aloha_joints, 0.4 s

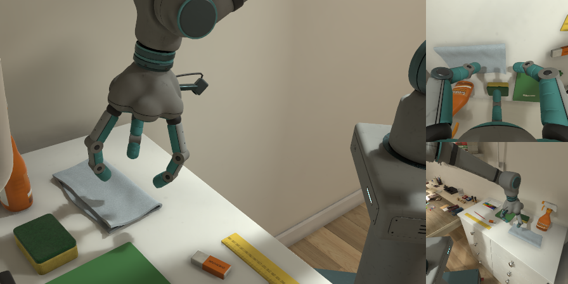R joints -32 11 18 89 -3 50 -72, 580 255 103, 20 7 -98, -27 96 2, 81, tips 0 -51 179, 43 25 179, -43 25 179. Camera 382 849 508, 9 -86 -50, -99 -13 3
[-0.559, 0.199, 0.308, 1.556, -0.058, 0.866, -1.253, 0.44, 0.000, -0.051, 0.179, 0.043, 0.025, 0.179, -0.043, 0.025, 0.179]

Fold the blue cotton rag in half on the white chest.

[-0.504, 0.091, 0.268, 1.610, -0.015, 1.079, -1.335, 0.54, 0.000, -0.059, 0.179, 0.052, 0.030, 0.179, -0.052, 0.030, 0.179]
